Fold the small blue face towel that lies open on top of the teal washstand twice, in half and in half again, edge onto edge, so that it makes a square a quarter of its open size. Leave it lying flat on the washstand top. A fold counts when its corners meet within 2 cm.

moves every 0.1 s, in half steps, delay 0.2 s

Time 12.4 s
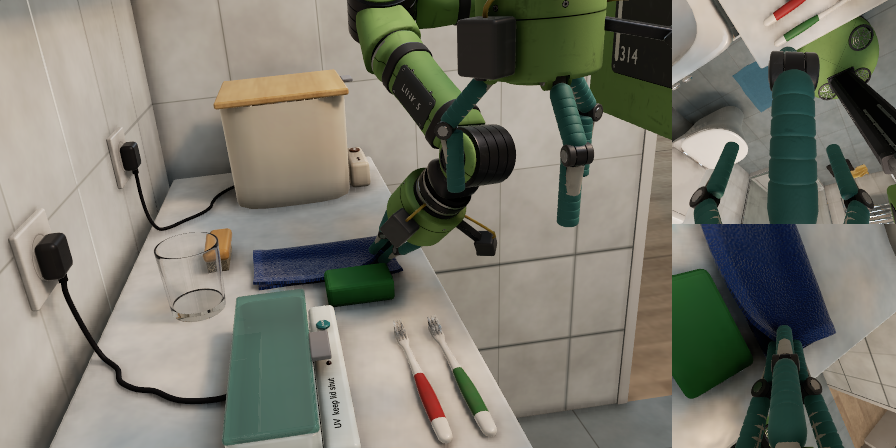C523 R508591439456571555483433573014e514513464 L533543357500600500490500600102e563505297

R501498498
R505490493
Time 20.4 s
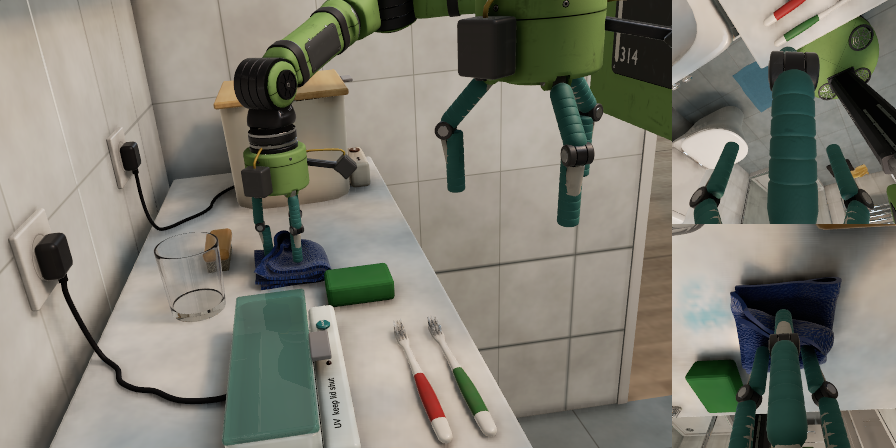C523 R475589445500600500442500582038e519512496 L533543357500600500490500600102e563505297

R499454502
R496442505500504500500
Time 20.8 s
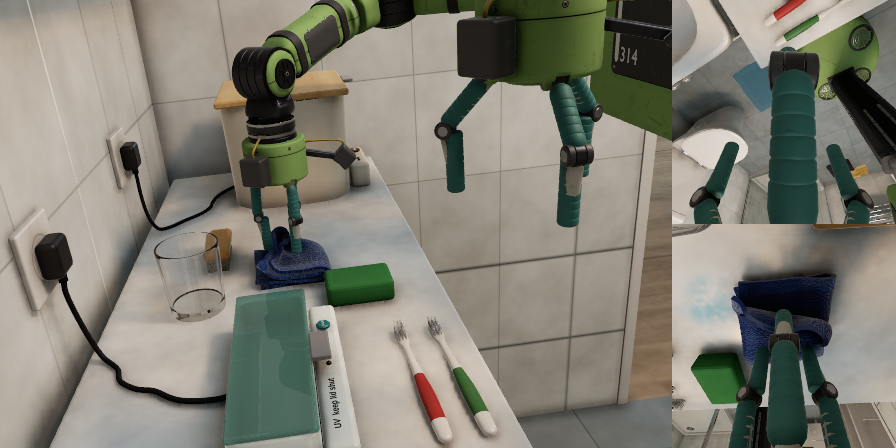C523 R474585445500600500442500582038e519511497 L533543357500600500490500600102e563505297

R445490551501534498500
R439506551500534500472
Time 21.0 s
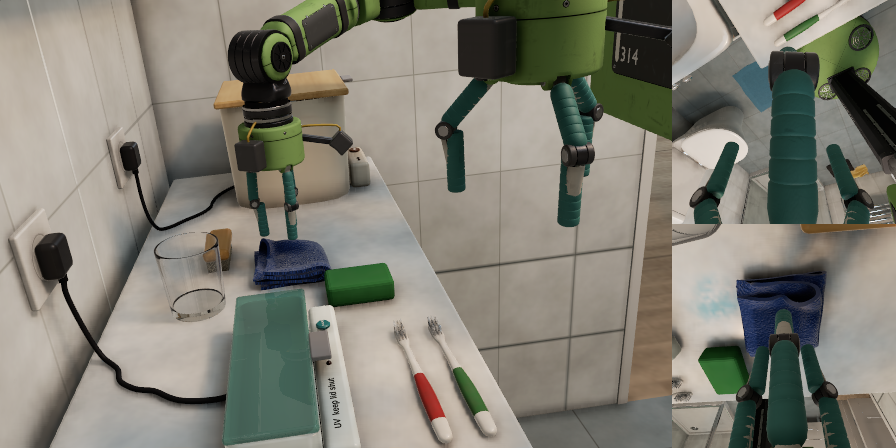C523 R473580447499600500445500584038e519509497 L533543357500600500490500600102e563505297

R454534535e493516484
R472556517500512500500
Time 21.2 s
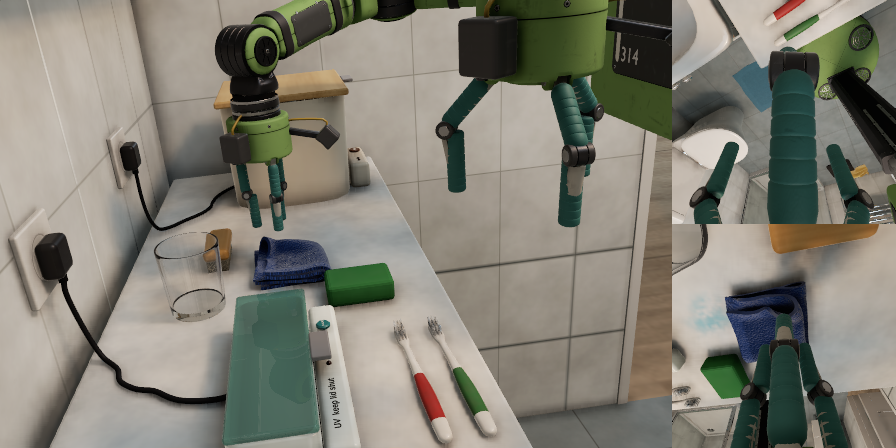C523 R468579451500600500454500589027e519509497 L533543357500600500490500600102e563505297

R490566504
R496562500
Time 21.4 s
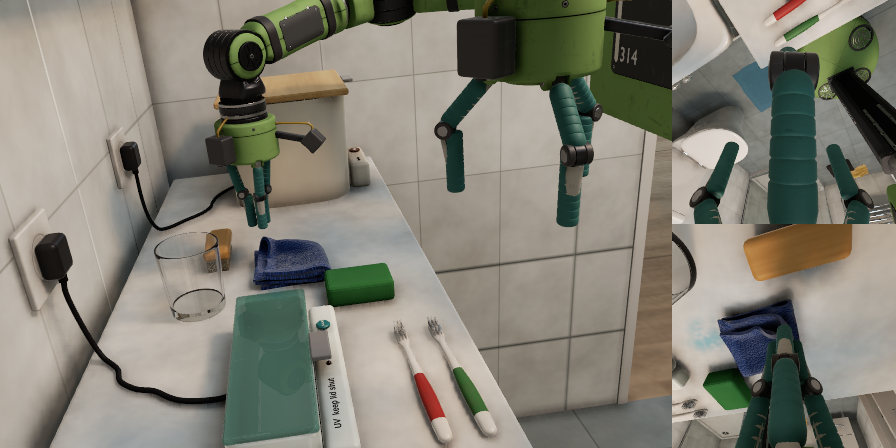C523 R464582454500600500460500592009e519510496 L533543357500600500490500600102e563505297

R498550499
R500538500
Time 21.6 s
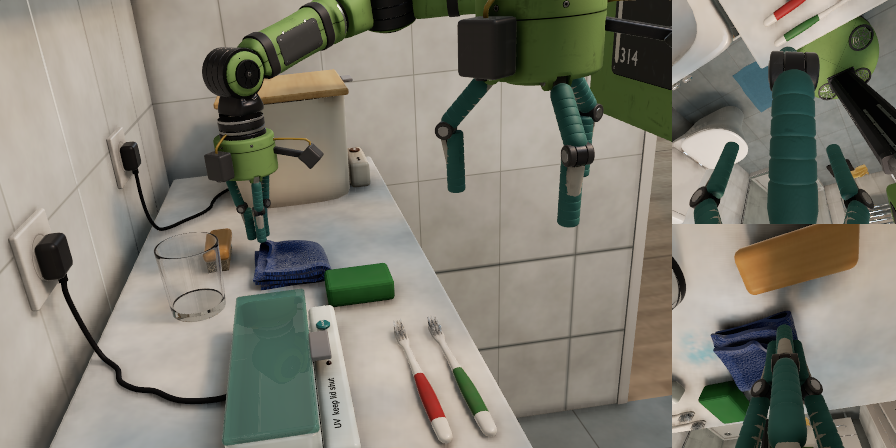C523 R464587454501600500461500592009e518512495 L533543357500600500490500600102e563505297

R500524500
R500510500499500502503
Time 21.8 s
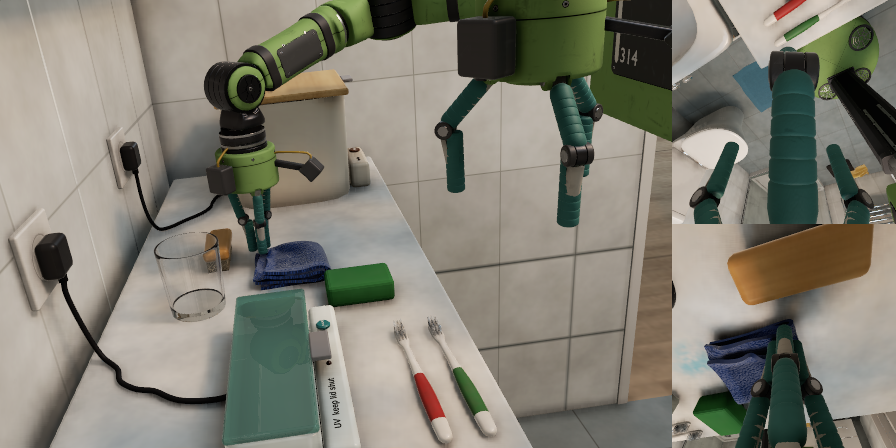C523 R464592454501600500461500592009e518515494 L533543357500600500490500600102e563505297

R500494500 L500500500
R502478501500500500507
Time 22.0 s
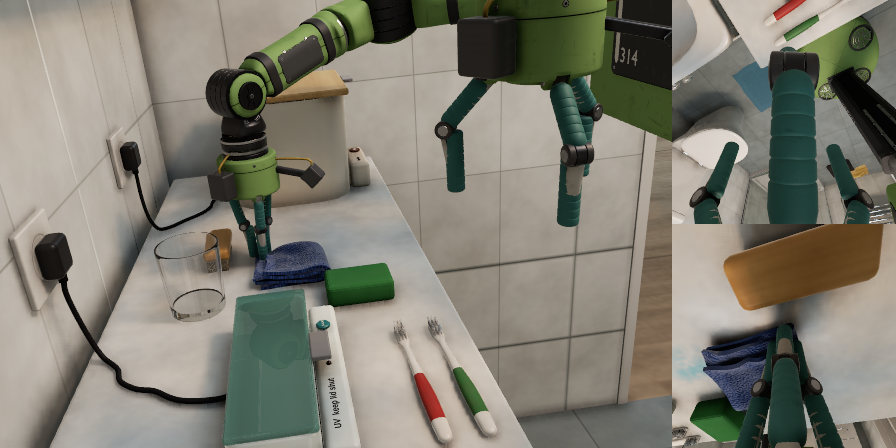C523 R464593454500600500461500592010e518516494 L533543357500600500490500600102e563505297

R500456500
R502436501500500500518
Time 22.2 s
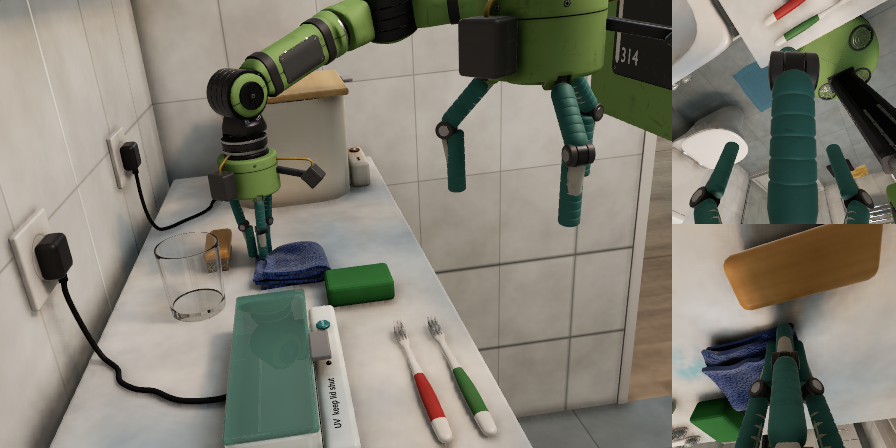C523 R464593454500600500461500592015e518516494 L533543357500600500490500600102e563505297

R507414498500498500500e507450516
R523404496500496500528
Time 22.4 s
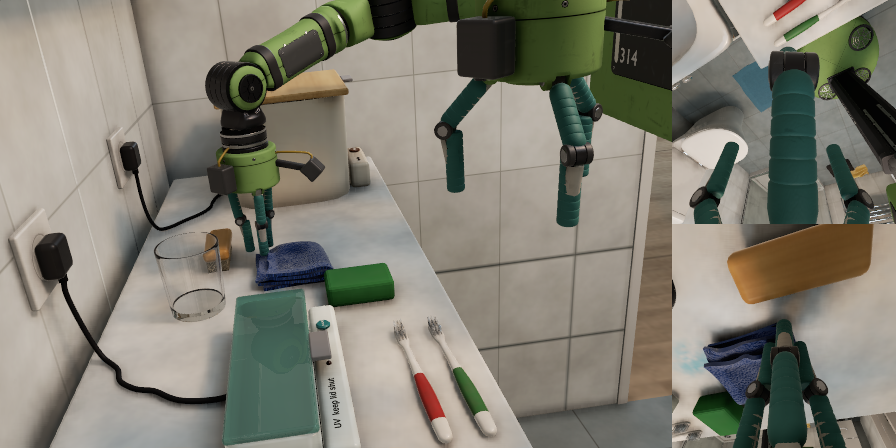C523 R464589454500600500461500592022e518515494 L533543357500600500490500600102e563505297

R545402490500492500500
R570412487501488498528
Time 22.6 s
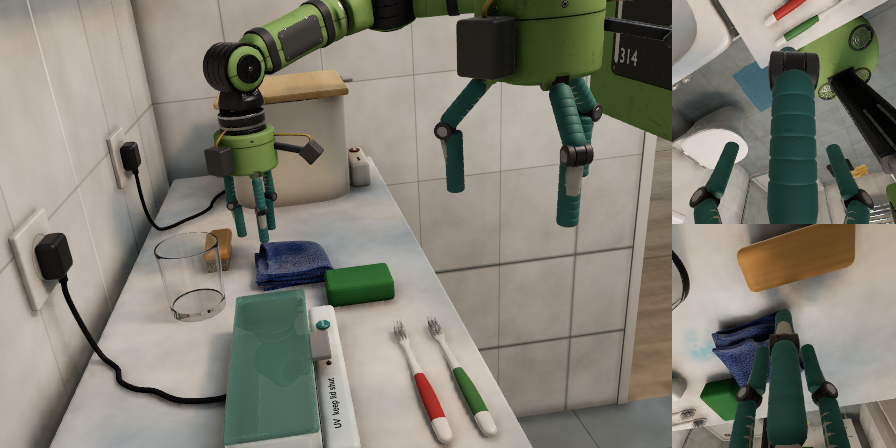C523 R464582454500600500460500592041e519512496 L533543357500600500490500600102e563505297

R591424482501484498500
R603438478501482498524
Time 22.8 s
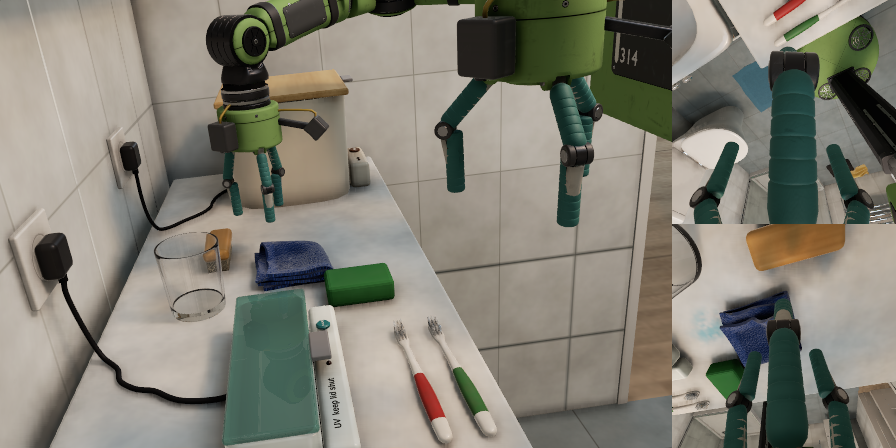C523 R468574453499600500459500591061e520507498 L533543357500600500490500600102e563505297

R609452479500480500500e528466543
R608464478500480500516
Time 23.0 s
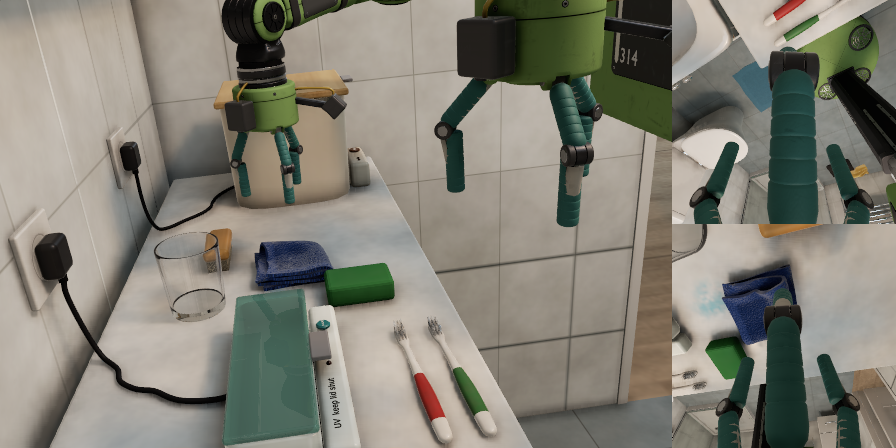C523 R475568452500600500454500589079e522503502 L533543357500600500490500600102e563505297

R598476481501482498500
R582486483501486498500
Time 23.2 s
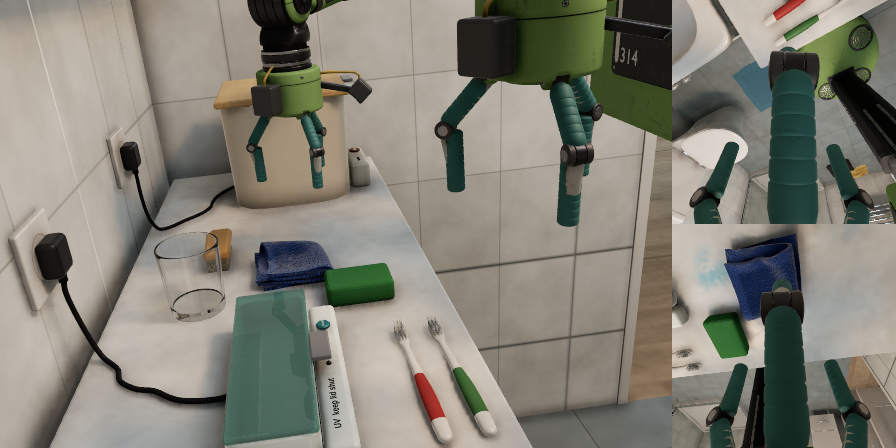C523 R484564450499600500450500586094e524500506 L533543357500600500490500600102e563505297

R555494487501490498500
R528498494
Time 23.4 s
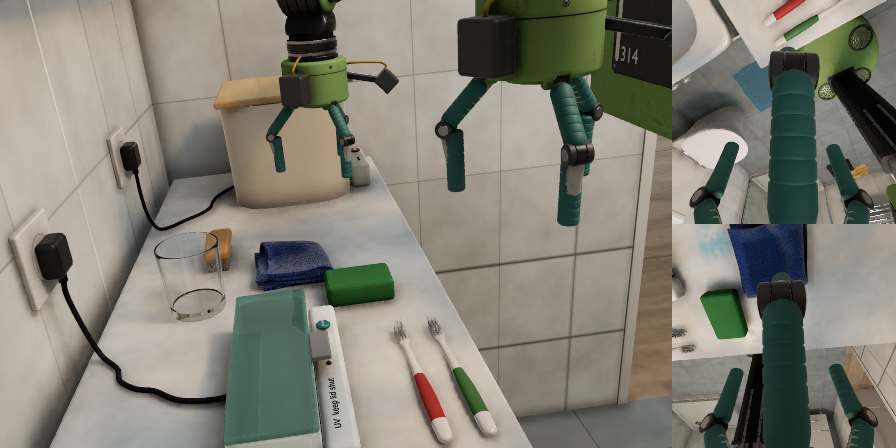C523 R492562449499600500445499584102e526498509 L533543357500600500490500600102e563505297

hold
hold
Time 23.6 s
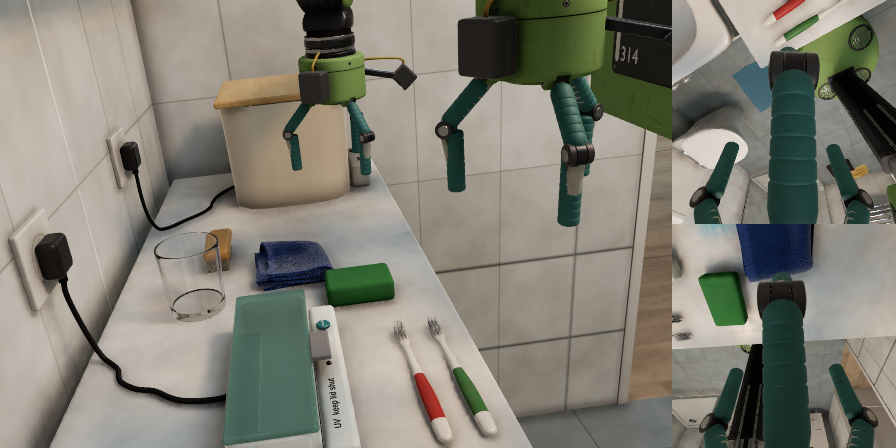C523 R496562448499600500443499582102e527498510 L533543357500600500490500600102e563505297

hold
hold
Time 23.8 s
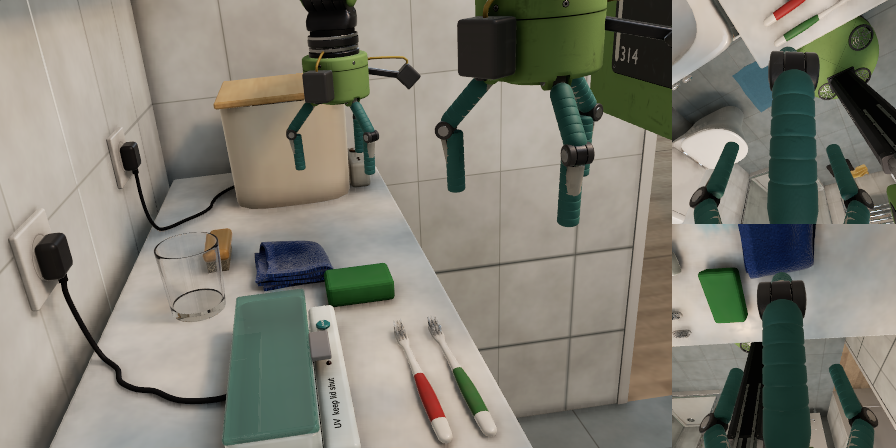C523 R497562448499600500442499582102e527497510 L533543357500600500490500600102e563505297

hold
hold
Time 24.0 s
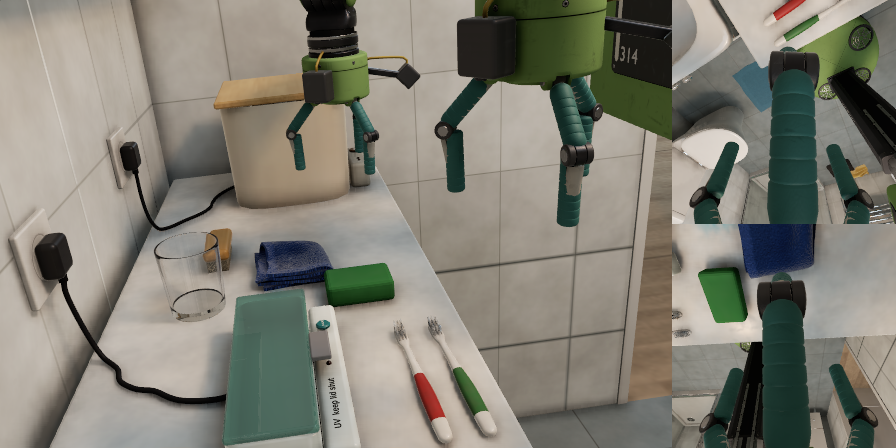C523 R497562448500600500442499582102e527497510 L533543357500600500490500600102e563505297

hold
hold
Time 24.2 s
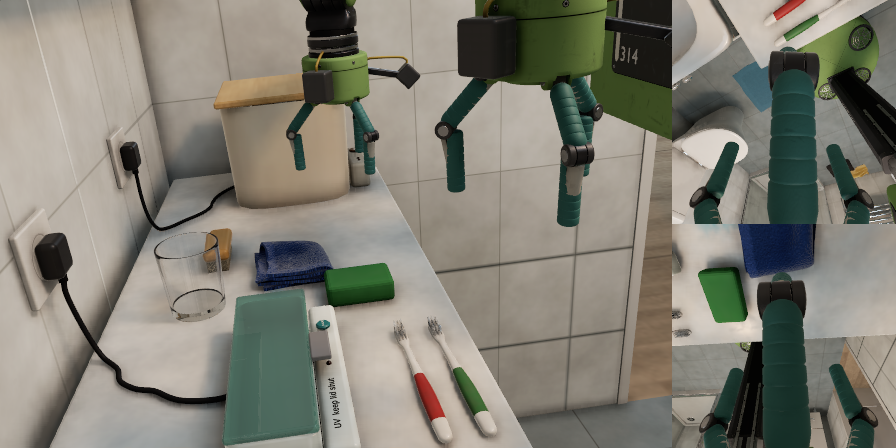C523 R497562448500600500442500582102e527497510 L533543357500600500490500600102e563505297

hold
hold
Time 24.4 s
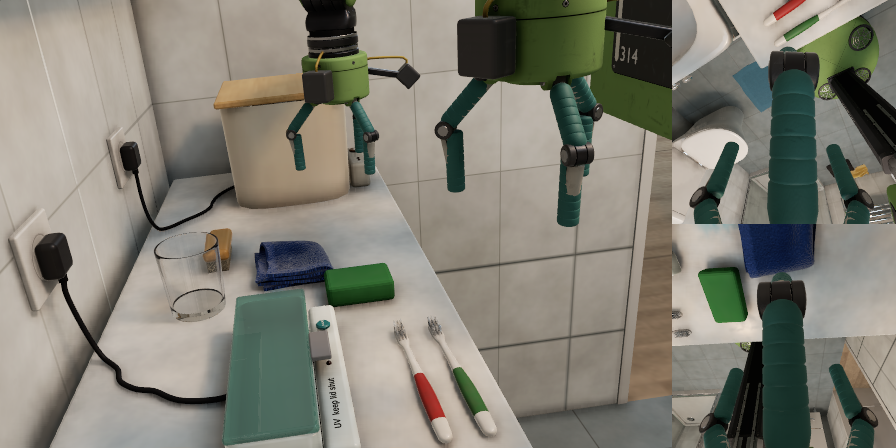C523 R497562448500600500442500582102e527498510 L533543357500600500490500600102e563505297

hold
hold
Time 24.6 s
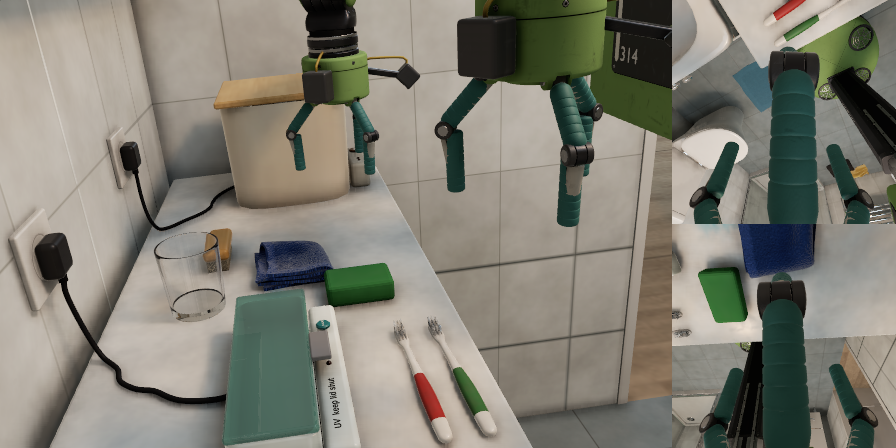C523 R497562447500600500442500582102e527498510 L533543357500600500490500600102e563505297

hold
hold
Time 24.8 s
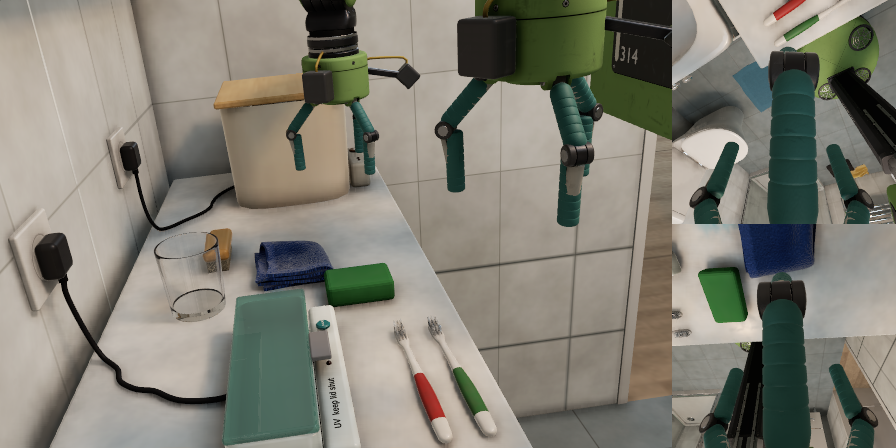C523 R497562447500600500442500582102e527498510 L533543357500600500490500600102e563505297

hold
hold
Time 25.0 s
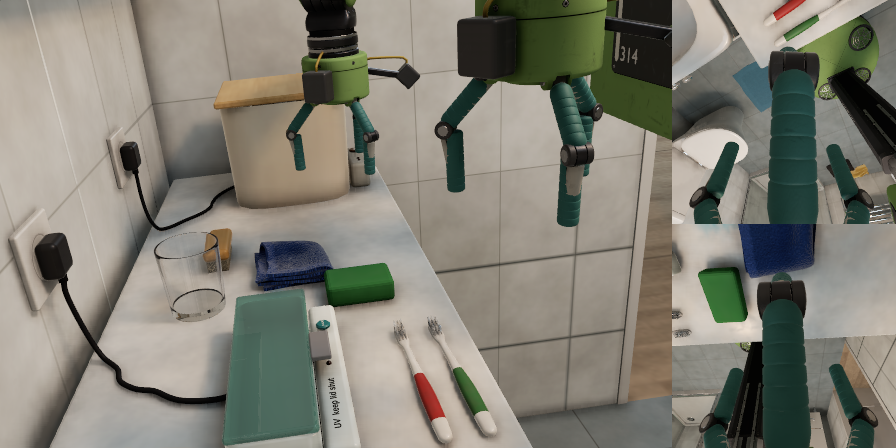C523 R497562447500600500442500582102e527498510 L533543357500600500490500600102e563505297

hold
hold
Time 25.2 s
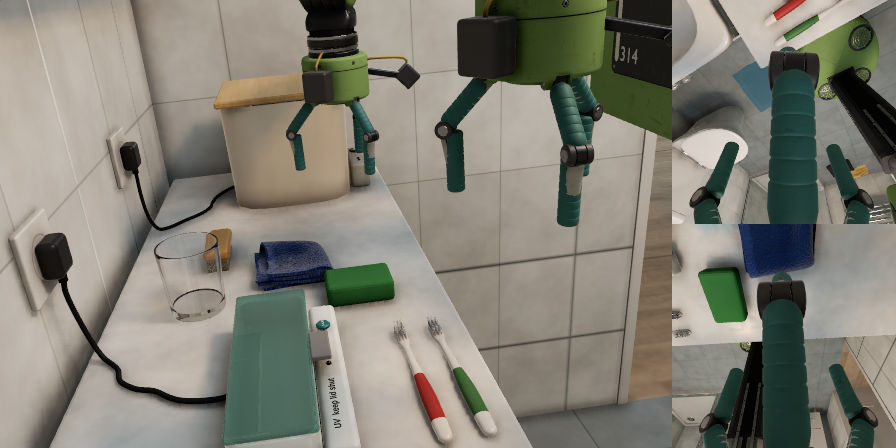C523 R497562447500600500442500582102e527498510 L533543357500600500490500600102e563505297

done
